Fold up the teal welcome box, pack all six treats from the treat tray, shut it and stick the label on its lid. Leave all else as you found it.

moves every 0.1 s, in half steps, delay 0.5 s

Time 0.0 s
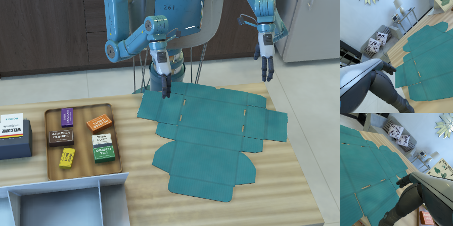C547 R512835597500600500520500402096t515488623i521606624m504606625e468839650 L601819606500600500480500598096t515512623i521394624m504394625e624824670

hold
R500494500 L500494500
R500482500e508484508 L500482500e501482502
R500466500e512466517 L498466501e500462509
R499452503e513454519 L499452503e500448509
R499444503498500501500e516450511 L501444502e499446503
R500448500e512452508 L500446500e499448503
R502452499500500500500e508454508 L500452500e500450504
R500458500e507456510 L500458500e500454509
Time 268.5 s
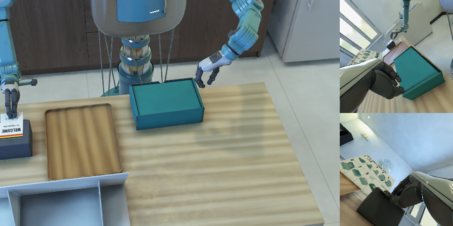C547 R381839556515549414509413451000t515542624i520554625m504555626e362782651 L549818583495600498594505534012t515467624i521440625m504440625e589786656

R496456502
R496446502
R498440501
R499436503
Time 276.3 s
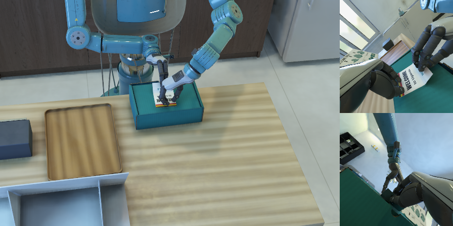C547 R512835596517550415510413451000t515542624i520553625m505553626e429822648 L518835575495600499594505534012t515467624i521440625m504440625e569793647

R504486494510500502500t500499500i500499500m500499500
R504480489517500504500i500501500m500501500
R503478486524500505500t501499500i500502500m500503500
R503482486531500506500t501500499i500503500m500504500e502492484
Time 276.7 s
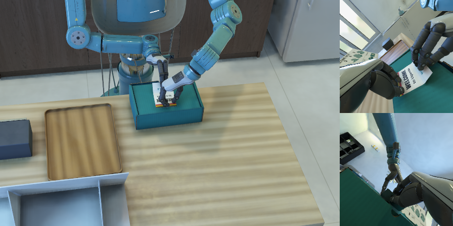C547 R512835596517550415510414451000t515542624i520553625m505553626e429822648 L518835576495600498594505534012t515467624i521440625m504440625e569793648

R503488486534498507500t500500499i500504500m500504500
R503492486536498508500t500494499i500509501m500508500
R504492485536500508500t500491499i500509501m500509500
R502494484536500508500t500491499
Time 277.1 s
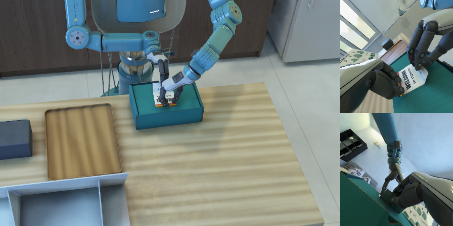C547 R513832594516560422512420441001t515538625i520554625m504554626e428821647 L518835575495600498594505534012t515467624i521440625m504440625e569793648

R502496484536500508500t501494499i501502500m500503500
R502496484536500508500t501496499
R504498483536500508500
R503498486536500508500t500501500
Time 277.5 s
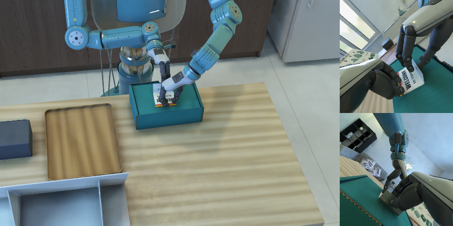C547 R513831592512581442517441421019t514530624i520563626m504563626e430820643 L518835576495600498594505534012t515467624i521440625m504440625e569793648

R501498487534500507500e534492494
R500498496521500504500t500503501e524500505
R499498507t499503500
R496500515t499504500
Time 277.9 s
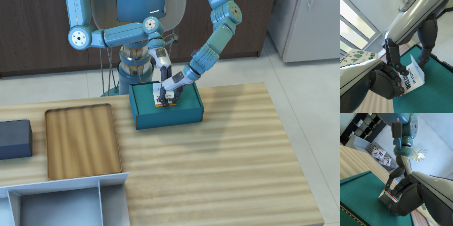C547 R514831589507594466520465408025t515524623i521564626m504565626e435817640 L518835576495600498594505534012t515467624i521440625m504440625e569793648

R494500520
R493496525t499503500
R495492528
R497486532
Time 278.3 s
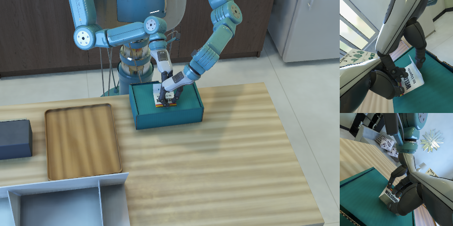C547 R514831590505597478521478405024t515526624i521564626m504565626e440817640 L518835575495600498594505534012t515467624i521440625m504440625e569793647

R496486535 L502512499t496503500
R496494521t500499500 L502512499t496503501
Lt496504501
Lt495504501
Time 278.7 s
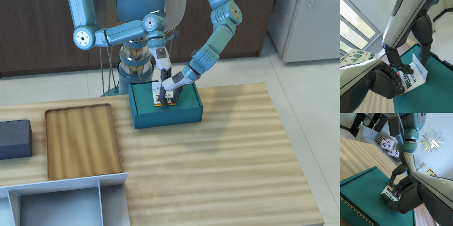C547 R512830595505597478520477405020t515530624i521564626m504565626e439818642 L518835576495600498594505534010t518465624i521440625m504440625e569793648

R501500497
Lt494504501
hold
Lt493505501
